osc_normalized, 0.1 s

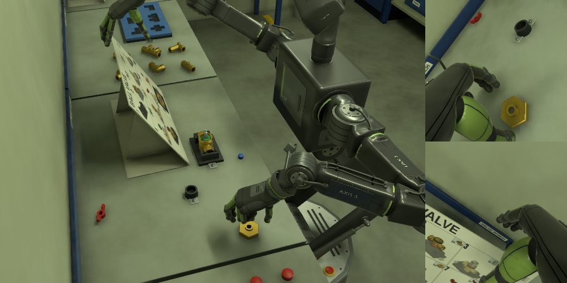R 560 -185 334, 0 0 -100, 100 0 0, 96, tips 15 -12 123, 21 106 124, 4 106 125, -13 107 122, -28 104 102. L 352 334 61, 0 0 -100, -92 39 0, 70, tips 15 -4 125, 23 -89 126, 6 -90 125, -10 -40 66, -21 -39 59. Base. Camera 630 980 928, -20 -73 -66, -96 28 -1

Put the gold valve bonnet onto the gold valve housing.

[0.000, 0.000, 0.000, 0.000, 0.000, 0.000, -1.00, 0.000, 0.000, 0.000, 0.000, 0.000, 0.000, 0.000, 0.000, 0.000, 0.000, 0.000, 0.000, 0.000, 0.000, 0.000, -0.003, -0.007, -0.076, 0.000, 0.000, 0.000, -0.35, -0.001, -0.024, 0.000, 0.000, 0.026, 0.000, 0.000, 0.033, 0.000, 0.000, 0.000, 0.000, 0.000, 0.000, 0.000, 0.000, 0.000, 0.000]
